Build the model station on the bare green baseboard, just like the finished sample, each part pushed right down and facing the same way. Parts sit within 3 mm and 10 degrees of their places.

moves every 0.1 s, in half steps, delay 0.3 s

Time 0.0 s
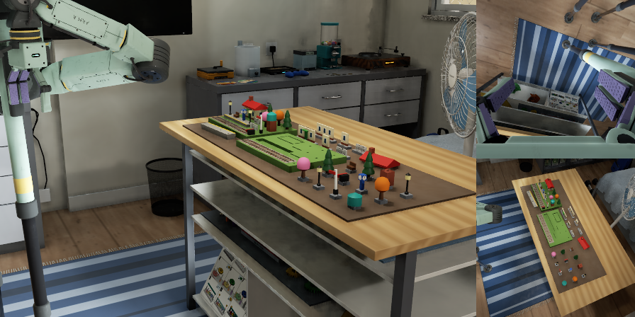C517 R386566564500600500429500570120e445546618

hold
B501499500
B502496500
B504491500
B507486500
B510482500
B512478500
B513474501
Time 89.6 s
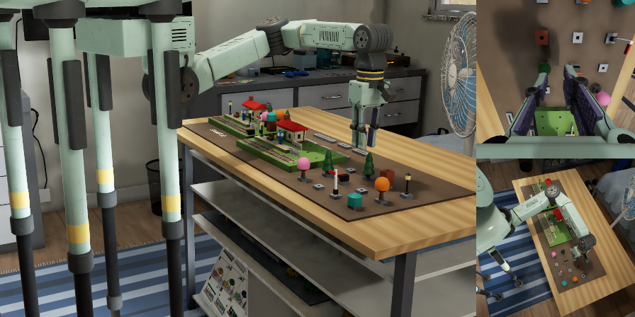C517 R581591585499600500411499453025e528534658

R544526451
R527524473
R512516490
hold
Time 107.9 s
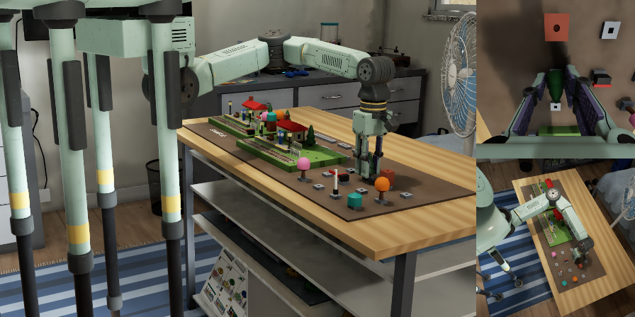C517 R584610593500600500411500454030e527542663

R500462504
R491452522
R480452546
R468466578
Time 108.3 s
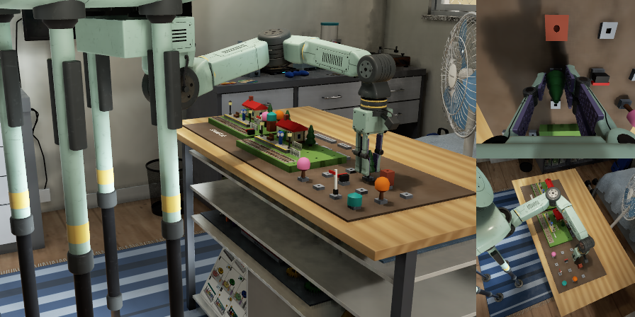C517 R584608594500600500411500454030e527542663

R460482599499498502500
R455494609
R453502608501498503500e416510566
R456510594502498501500
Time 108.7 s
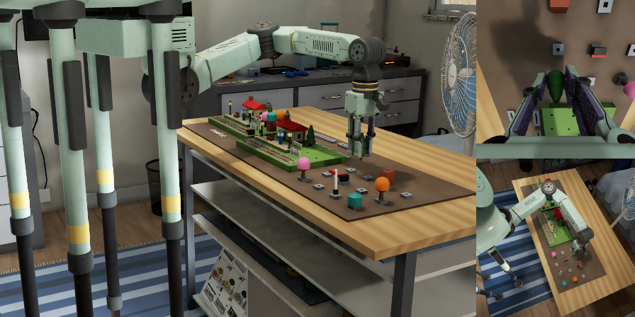C517 R580599605501600500411501454030e520537670

R463516580
R478520554500498500500
R489524532
R496518512
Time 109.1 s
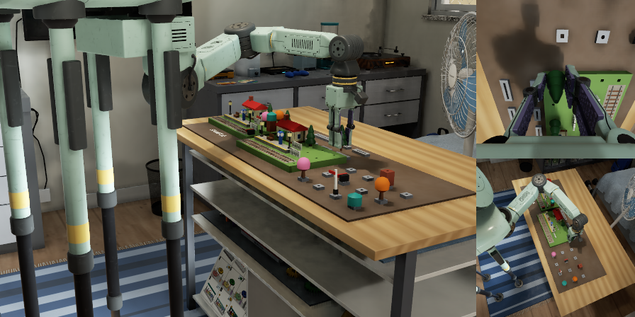C517 R570600626501600500412500452030e502539683

R498512504
hold
hold
hold
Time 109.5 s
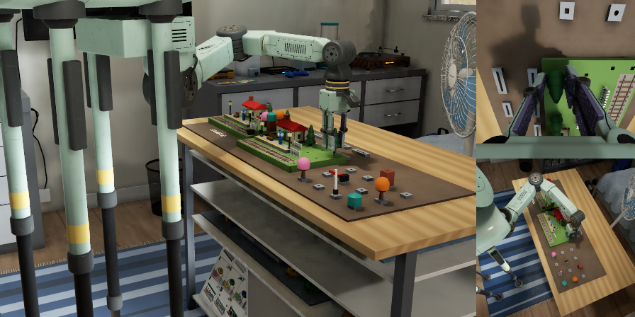C517 R568604632500600500412500452030e496541687

hold
hold
hold
R501498498
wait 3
R499504502
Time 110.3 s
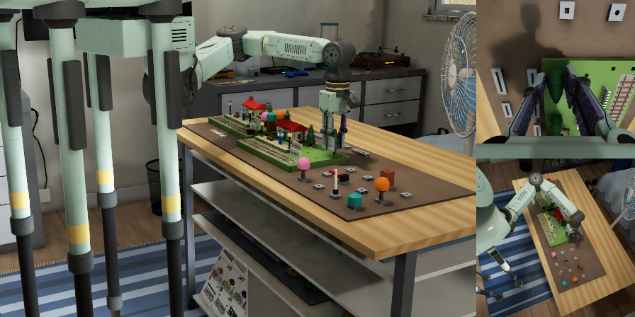C517 R568604632500600500412500452030e496541687

R499508502
R499510502
R500510500
R500512500
R503512499
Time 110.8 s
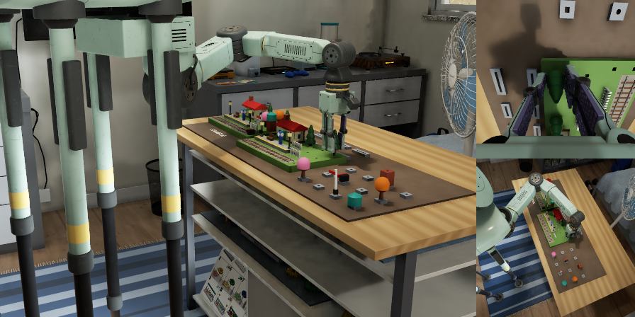C517 R568605632500600500412500452030e496541687

R503510499
R500506500
hold
hold
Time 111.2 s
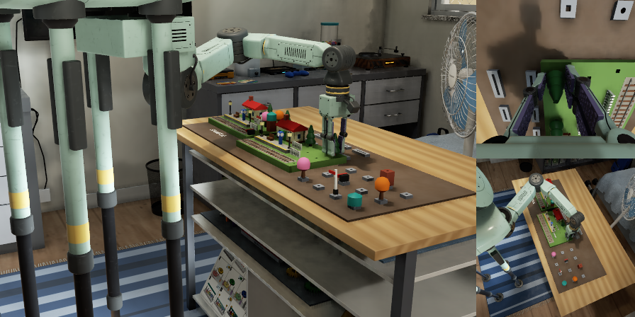C517 R568608632500600500412500452030e497543688

R500500500
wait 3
R500500500500500500515
R500500500500500500509
hold
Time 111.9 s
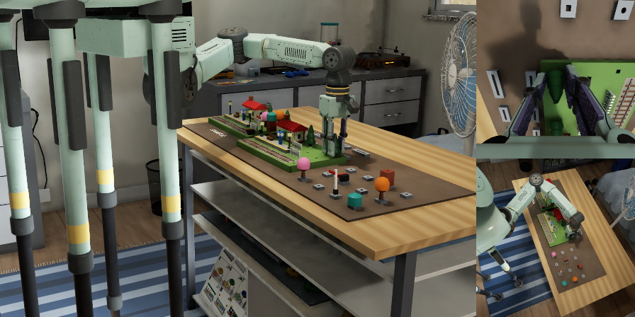C517 R568608632500600500412500452030e496543688

hold
R500498500
R502480501
R502460501
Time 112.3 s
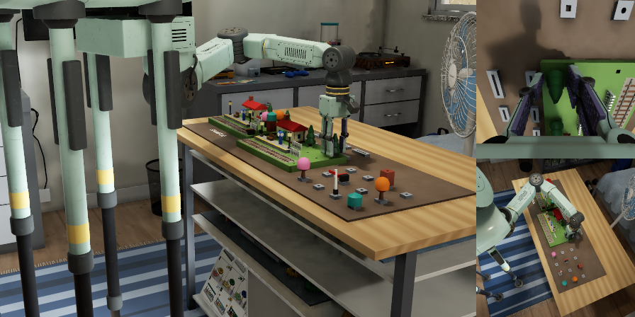C517 R568608632500600500412500452039e496543688

R504442493
R509438478
R525456441
R542484407
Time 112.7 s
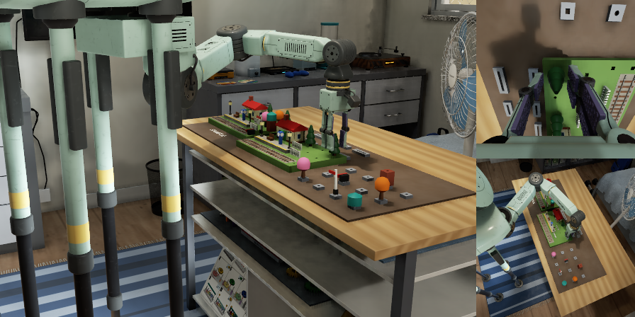C517 R568602632500600500412500452039e496541687

R553504383502502501500
R556514378500504500497
R554518377
R551518383
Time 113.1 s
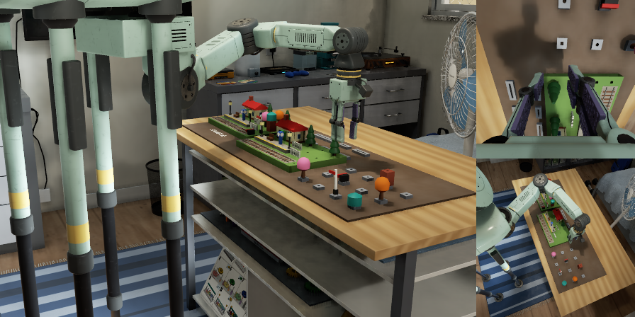C517 R575595618500600500412500452039e505536681

R549516388
R547514396500502500500
R535512424
R524510447499502497500
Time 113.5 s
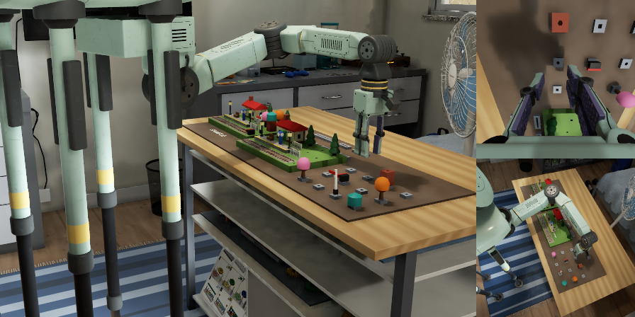C517 R586598593499600500412500453036e525536664

R512506477
R504502491
hold
hold
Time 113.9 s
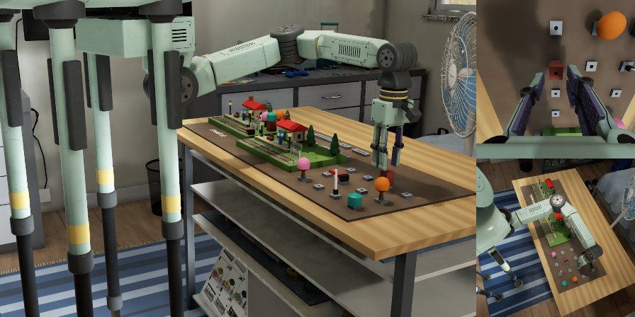C517 R592600578500600500411500454036e535538649

hold
hold
R501500503
hold
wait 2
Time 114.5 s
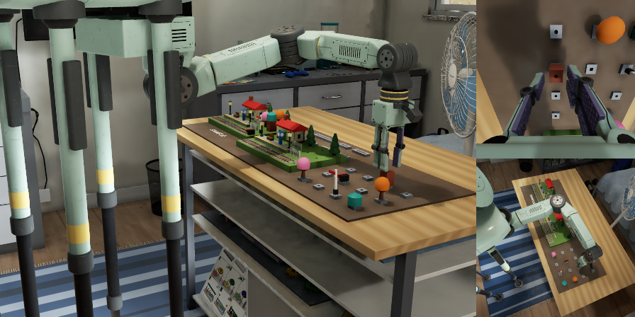C517 R592601578500600500411500454036e536539649

R497512501
R497522501
R497524501
R500518500
R500512500
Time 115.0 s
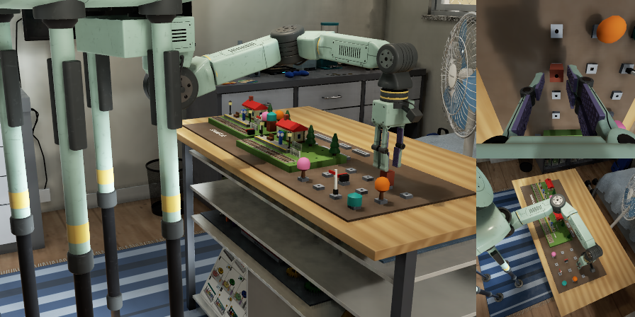C517 R592601578500600500411500454036e536539649

R501508498500500500478
R499504497
hold
hold
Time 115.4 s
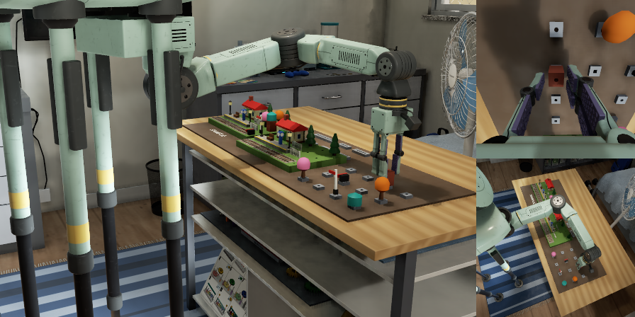C517 R592605578500600500411500454036e536541649

hold
hold
R500498500
R500480500
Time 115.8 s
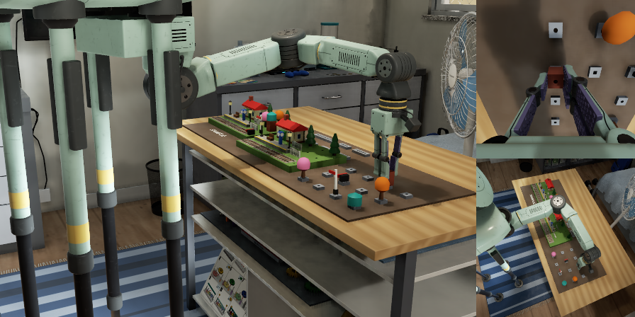C517 R592606578500600500411500454024e536541649

R496460504
R480452526
R462458550
R443470579499498502500
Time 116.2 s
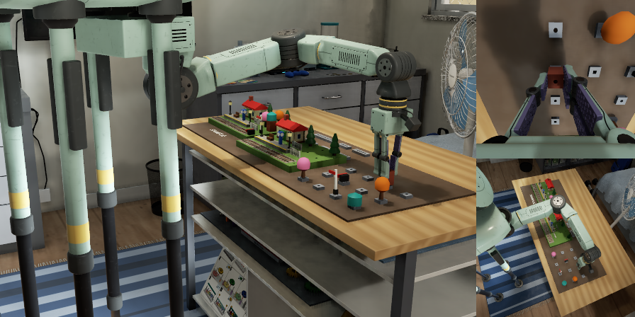C517 R592605578500600500411500454023e536540649

R429484594
R420496603501498503500
R417498604
R421498601501498503500
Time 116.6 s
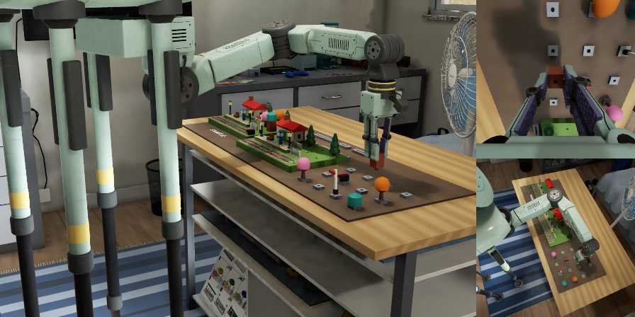C517 R585596587501600500411501454023e529535658

R422500600
R431508591499498502500
R440516580e414520551
R459522556501498503500
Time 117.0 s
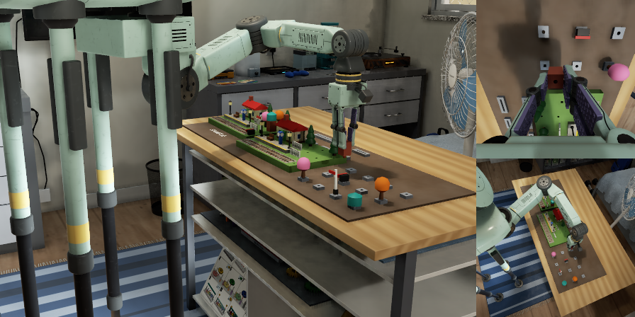C517 R568595609501600500412501453023e509534677

R475524532
R491520513
R498510504
R500504500
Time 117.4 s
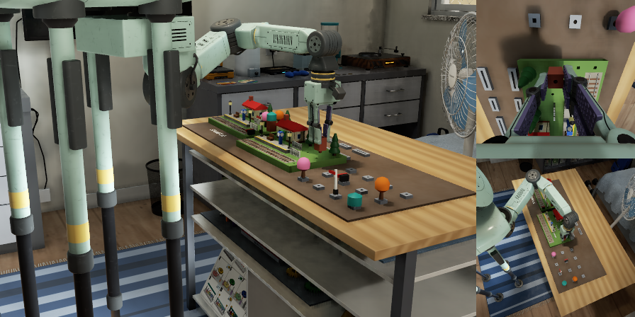C517 R556598625500600500412500452023e490537689

hold
hold
hold
R501502498
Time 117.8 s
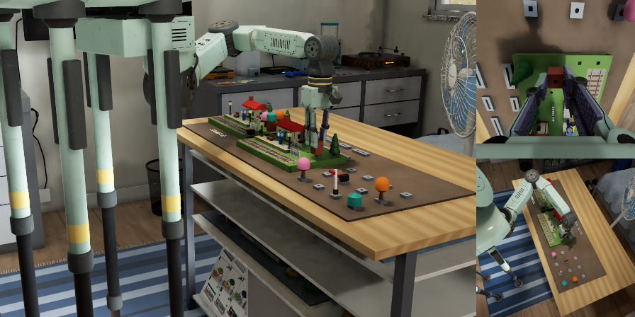C517 R555600626499600500412500452023e490538689

R502504496
R502508496
R501510498
R500510500
R500508500
R500508500
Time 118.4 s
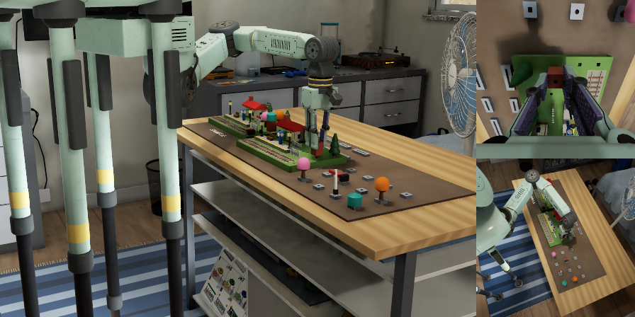C517 R555601626499600500412500452023e491538689

R500508500
hold
hold
R500504500500500500515
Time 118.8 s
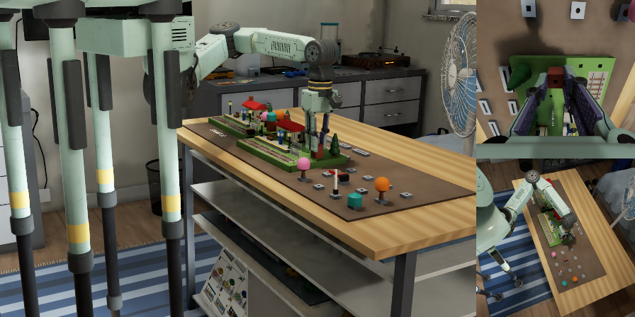C517 R555603626499600500412500452023e491539689

R500504500500500500508
hold
hold
R500488500
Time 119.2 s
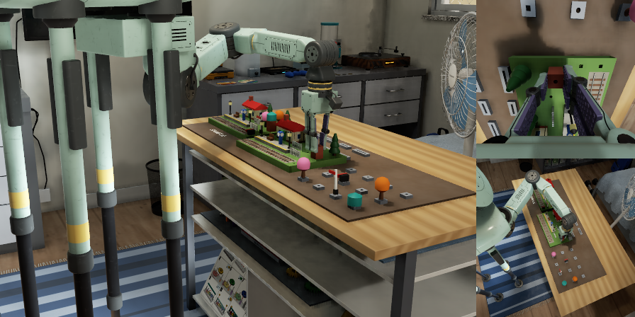C517 R555604626500600500412500452025e491539689

R500468500
R501450489500500500512
R504440469
R509452437
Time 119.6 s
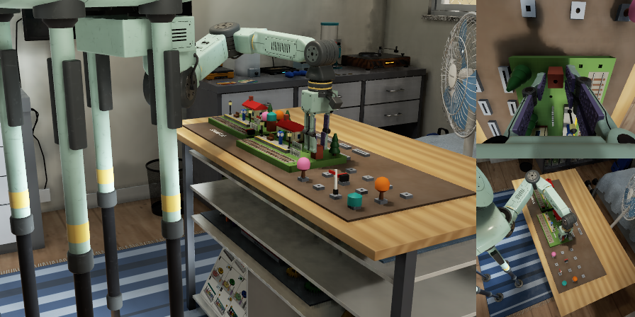C517 R555601626500600500412500452031e491538689

R514470404
R516488383500502500500
R516496374
R515500376e592494427
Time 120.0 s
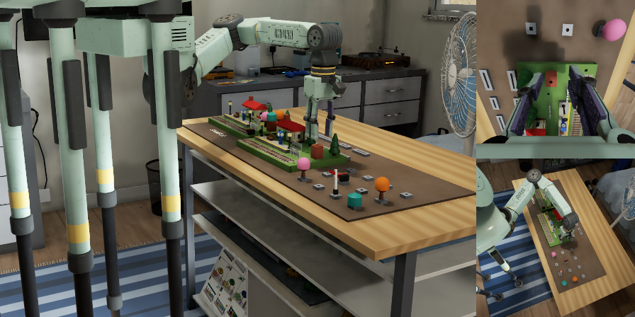C517 R556592617500600500412500452043e495533686

R518500377e597524425
R519504376498502499500e593524416
R520506374e583508405
R520508374e572500399
